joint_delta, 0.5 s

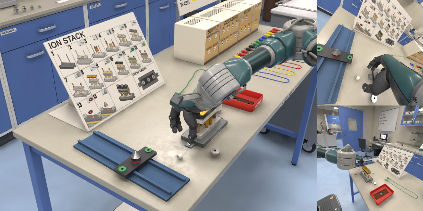R joints 86 65 -96 132 -134 93 -77, 458 -224 83, 1 0 -100, 83 -56 0, 48, tips 15 15 124, 23 79 126, 6 79 125, -10 41 66, -22 39 59. Torso joints 676. Base. Camera 167 528 636, 38 -78 -50, -90 -44 0

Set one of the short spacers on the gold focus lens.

R500500500500500500499522t501472499i492527498m500464453l500500500 B500500500
